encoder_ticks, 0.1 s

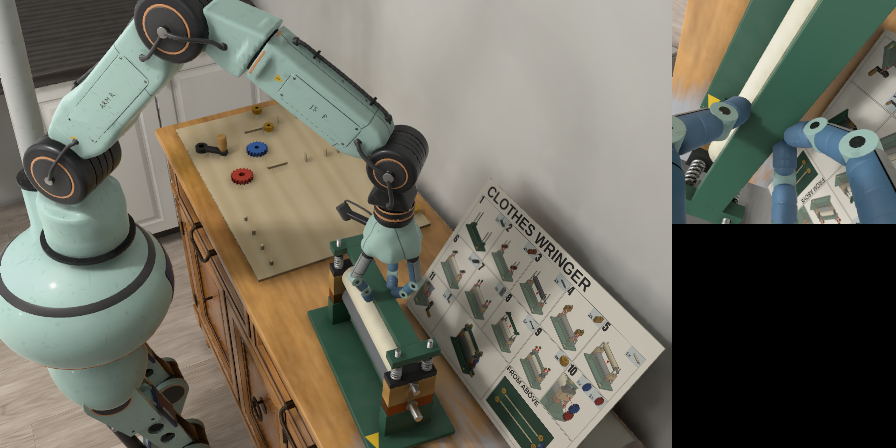R joints 45 31 89 1 56 -43, 384 -393 205, -1 -3 -100, 100 -6 -1, 21, tips 0 -34 146, 2 8 143, -12 7 142. Torso joints 322. Base. Camera -50 -1070 1061, 33 67 -67, 90 -44 1
2561,2404,3065,2062,2685,1564,21,0,-34,146,2,8,143,-12,7,142,322,0,0,2048

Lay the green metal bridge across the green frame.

2564,2405,3067,2061,2683,1562,6,0,-3,132,1,-16,135,-9,-9,137,322,0,0,2048
